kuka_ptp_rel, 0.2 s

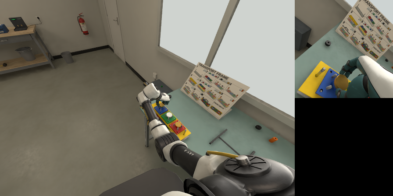R joints 31 0 68 -36 -91 77, 540 -336 937, 0 0 -100, 17 -99 0, 33, tips 15 24 124, 24 71 126, 7 72 125, -10 43 56, -22 42 51. Torso joints 453. Base. Head -22 45. Camera 68 -34 1558, 65 -26 -71, -37 -93 0

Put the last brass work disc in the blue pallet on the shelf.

PTP_REL {A1 -0.26, A2 -0.08, A3 -0.98, A4 -0.07, A5 0.98, A6 0.76}
GRIP(17.3)
